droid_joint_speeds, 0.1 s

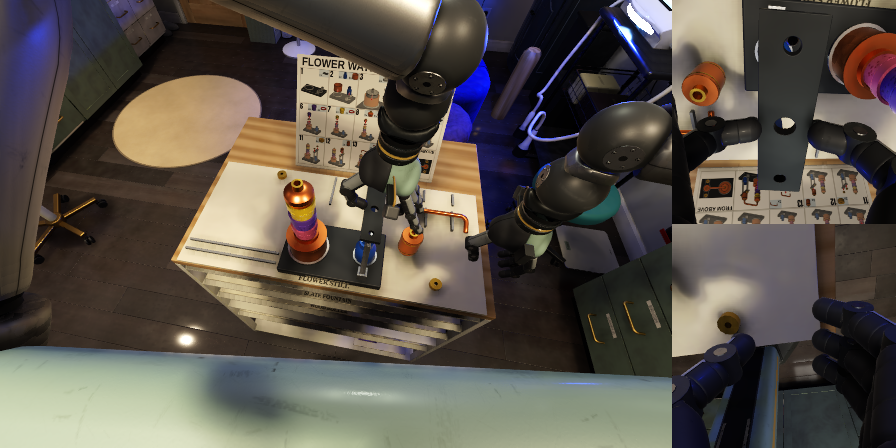R joints 107 65 -113 133 -79 -1 -102, 383 -301 991, 0 0 -100, -21 -98 0, 40, tips 0 -30 144, 23 28 146, 0 28 146, -23 28 147. L joints 124 -3 -111 103 -66 28 96, 425 -57 1091, 2 9 -100, 14 99 9, 29, tips 0 25 129, 23 -84 143, 0 -22 131, -23 -84 143. Torso joints 803. Base. Head 3 58. Camera 123 0 1515, 53 3 -85, 5 -100 0

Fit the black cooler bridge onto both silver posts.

[0.00, 0.01, 0.00, 0.01, 0.00, 0.00, 0.00, 0.68, 0.000, 0.000, 0.000, 0.000, 0.000, 0.000, 0.000, 0.000, 0.000, 0.000, 0.000, 0.000, -0.01, -0.01, 0.01, 0.02, 0.00, -0.01, 0.02, 0.89, 0.000, 0.000, 0.000, 0.000, 0.000, 0.000, 0.000, 0.000, 0.000, 0.000, 0.000, 0.000, 0.000, 0.000, 0.000, 0.00, 0.00, 0.00]
